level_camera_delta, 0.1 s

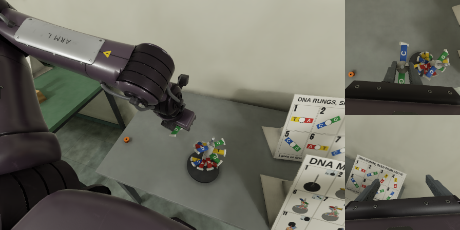R 798 163 37, 8 20 98, 90 -43 1, 110. L 28 372 306, 24 89 38, 84 1 -54, 27. Base. Head 26 47. Camera 619, 0 73 68, 100 0 0

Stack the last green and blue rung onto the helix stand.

R500500500500500500500 L532477485500500500473 B500500500 E500500
